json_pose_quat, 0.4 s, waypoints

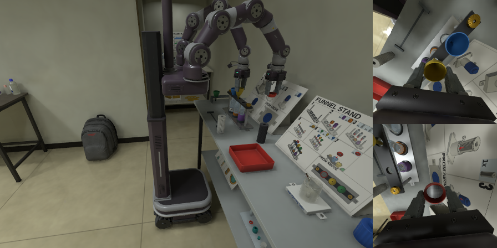R 520 -130 217, 0 0 -100, 100 9 0, 52. L 384 2 206, 0 0 -100, 86 51 0, 50. Base. Camera -114 -1056 533, 13 88 -46, 99 -14 0
{"right": {"position": [0.520, -0.130, 0.217], "rotation": [0.000, 0.674, 0.739, 0.002], "gripper": 0.052}, "left": {"position": [0.384, 0.002, 0.206], "rotation": [0.001, -0.497, -0.868, 0.000], "gripper": 0.050}, "base": [0.000, 0.000, 0.000]}

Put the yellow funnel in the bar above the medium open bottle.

{"right": {"rotation": [0.001, 0.674, 0.739, 0.001], "gripper": 0.042}, "left": {"position": [0.384, 0.002, 0.199], "rotation": [0.000, -0.497, -0.868, 0.000], "gripper": 0.041}}
